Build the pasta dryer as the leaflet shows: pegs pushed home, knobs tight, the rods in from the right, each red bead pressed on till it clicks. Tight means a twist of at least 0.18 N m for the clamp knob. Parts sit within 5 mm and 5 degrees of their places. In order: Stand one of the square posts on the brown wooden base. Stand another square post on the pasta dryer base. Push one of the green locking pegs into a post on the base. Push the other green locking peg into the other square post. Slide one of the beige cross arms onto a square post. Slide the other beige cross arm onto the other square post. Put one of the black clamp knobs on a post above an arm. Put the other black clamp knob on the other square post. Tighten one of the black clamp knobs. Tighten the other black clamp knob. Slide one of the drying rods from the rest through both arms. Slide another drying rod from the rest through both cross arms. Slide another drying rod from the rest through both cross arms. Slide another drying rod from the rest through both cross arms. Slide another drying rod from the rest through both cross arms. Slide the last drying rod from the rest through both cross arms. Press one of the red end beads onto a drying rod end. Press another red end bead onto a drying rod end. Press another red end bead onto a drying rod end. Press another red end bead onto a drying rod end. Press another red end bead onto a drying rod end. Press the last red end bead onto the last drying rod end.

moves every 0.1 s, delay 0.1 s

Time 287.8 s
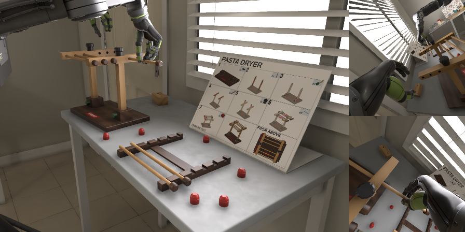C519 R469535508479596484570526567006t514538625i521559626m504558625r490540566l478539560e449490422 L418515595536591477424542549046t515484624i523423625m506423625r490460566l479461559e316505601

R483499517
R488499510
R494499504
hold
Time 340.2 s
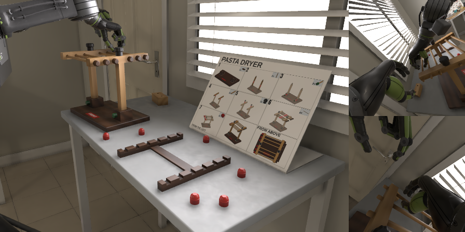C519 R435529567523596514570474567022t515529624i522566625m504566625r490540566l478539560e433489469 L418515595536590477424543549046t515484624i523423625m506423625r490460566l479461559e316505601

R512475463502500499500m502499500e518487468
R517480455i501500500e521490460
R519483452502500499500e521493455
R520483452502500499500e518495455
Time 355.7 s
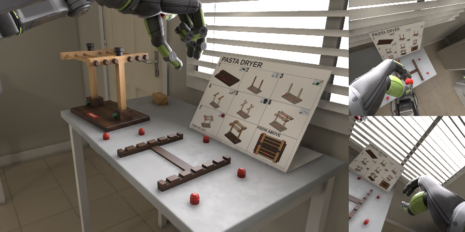C519 R500516386533591527571458556022t515528624i524565625m506565625r490540566l478539560e441501288 L483494473489565425427443462013t515467623i524439625m506438624r490457556l478458551e403487515

B455537571
B457536569
B461533564
B466529555
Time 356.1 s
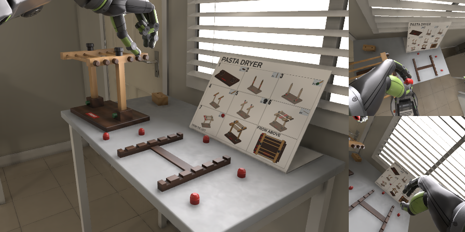C519 R476515422527591533558458570022t515528624i524565625m506565625r490540566l478539560e439502315 L441494504505565424436444448013t515467623i524439625m506438624r490457556l478458551e356487528

B473523544
B482516529
B491508514
hold
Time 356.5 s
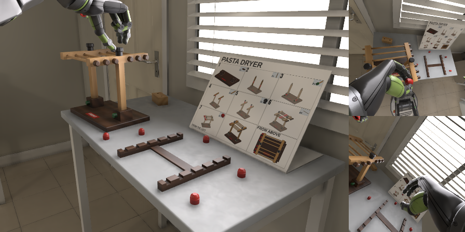C519 R462515437523591535551458575022t515528624i524565625m506565625r490540566l478539560e436502327 L420494515512565425441444442013t515467623i524439625m506438624r490457556l478458551e333487531

hold
hold
hold
hold
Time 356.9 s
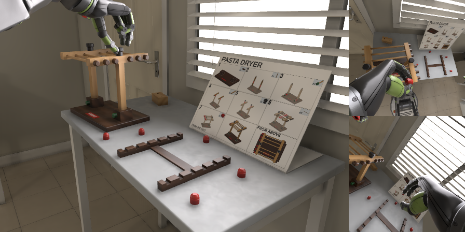C519 R464516436523591535551458575022t515528624i524565625m506565625r490540566l478539560e437502327 L422494515512565425442443442013t515467623i524439625m506438624r490457556l478458551e333487531

hold
R498499500
hold
hold
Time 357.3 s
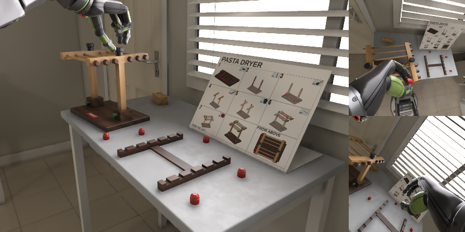C519 R463516437523591535551458575022t515528624i524565625m506565625r490540566l478539560e436502327 L421494515512565425441443442013t515467623i524439625m506438624r490457556l478458551e333487531

R502491502501502503500t500502500i500498500m500498500 L493502506497497501500
R503480505501504507500t500505500i500496500m500495500 L483505513492494502500
R504471511503506512500t500505500i500496500 L473509523487490503500
R504467517505507517500t500505500i500495500m500495500 L466514530484486504500
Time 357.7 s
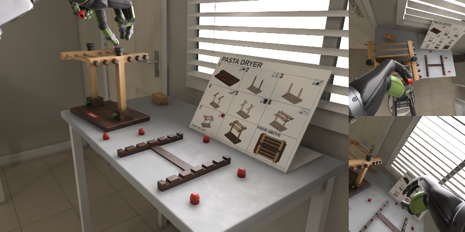C519 R465509439515592536559462571014t515532624i524562625m506561625r490540566l478539560e439499331 L416496520517557419448435444013t515467623i524439625m506438624r490457556l478458551e327490534

R502472522507506521500t500504500i500495500m500495500 L462518534482484504500
R499481524509505523500t500504500i500495500m500495500 L461522535480484505500
R495495524511503523500t500504500i500495500m500495500 L462526533481485505500e462518506
R492506524513500522500t500504500i500495500m500495500 L464529530482485505500
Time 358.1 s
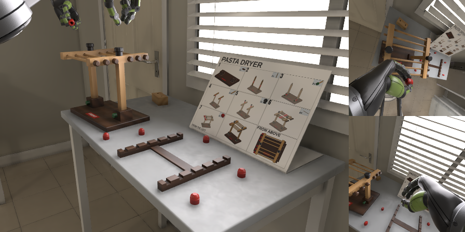C519 R464501450488587547575477562003t515537624i524556625m506555625r490540566l478539560e443496341 L400505535534534412466418455013t515467623i524439625m506438624r490457556l478458551e309500538

R488517524515498521500t500504500i500495500m500495500 L466532527483486505500
R484525525516497520500t500505500i500496500m500497500 L467536526484487505500
R482530526517497520500t500502499i499498499m500499499e503524504 L469538525485487504500
R482533526517496520500t501509497i498495498m499496498r500500499l501500499e503524504 L471539524486487504500
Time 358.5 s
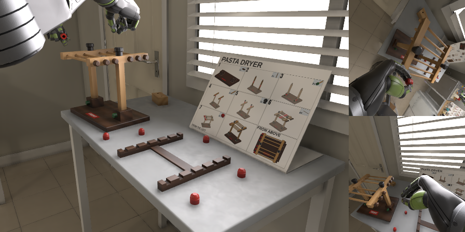C519 R457510462461566564578487561000t515541625i524551626m506551625r490540566l478539560e445505343 L387520547551515415479407471013t515467623i524439625m506438624r490457556l478458551e295508538

R481535526517496520500t501516494i498492497m499492496r500500497l501500497e502529507 L473539522486488504500
R481534527517496519500t502520492i498490496m499490495 L477534518487489504500
R480534527517496519500r500500497l501500497 L490523506492493503500
R480535527517496519500i497491496r500500497l501500497 L502513493496496501500
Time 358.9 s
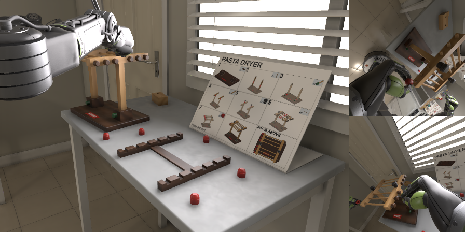C519 R448524475441534573577495564000t515544623i524549625m506549624r490540563l479539557e446519348 L378535555563503422488402486013t515467623i524439625m506438624r490457556l478458551e288512536

R481531524516496518500m499492496r500500497 L506503491
R484527520513497516500r500500497l500500498
R488521515510498512500r500500497l500500498
R491513510507499508500l500501498
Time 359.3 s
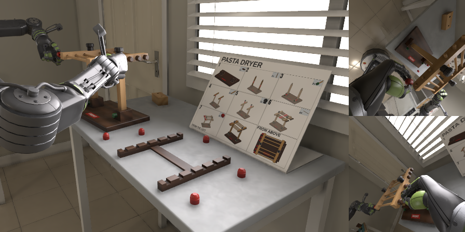C519 R441534484433504574574500567000t515544623i524550625m505548624r491540559l479539553e440544358 L380536553564502423488402487013t515467623i524439625m506438624r490457556l478458551e287512536

R495506504r499501498
R498501500501500501500l500501499
Rr500501499l500501499
R500499498r500502499l500501499
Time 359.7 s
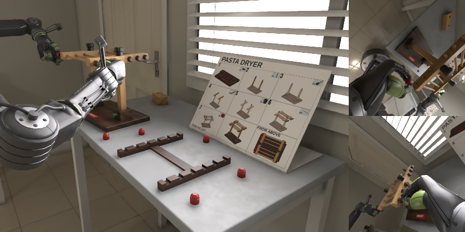C519 R440536486433499574574500567000t515544623i524550625m505548624r490541557l479541552e437548360 L380536553564502423488402487013t515467623i524439625m506438624r490457556l478458551e287512536

Rl500501499 L500499498
hold
Rr500501499
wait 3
R500499497 L500498497
R501499497
